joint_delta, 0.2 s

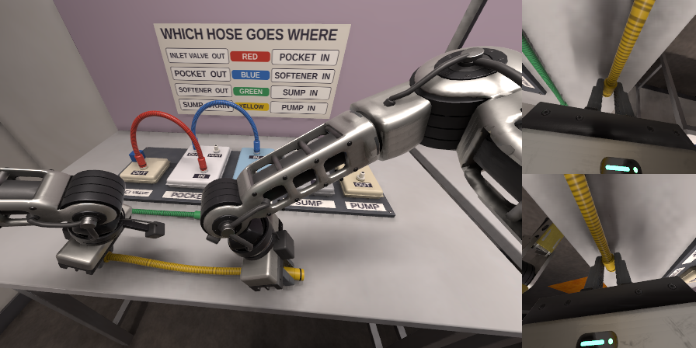R joints 103 2 -113 109 -79 91 19, 299 -50 883, 0 -46 -89, 99 -9 5, 19. L joints 107 61 -124 132 -111 95 -22, 332 323 883, 8 46 -88, -100 8 -4, 20. Torso joints 379. Base. Head 0 39. Camera 126 0 1263, 78 0 -63, 0 -100 0

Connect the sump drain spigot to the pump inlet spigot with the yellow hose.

R545578533568476472514481 L542549551516546472472480 B500500500
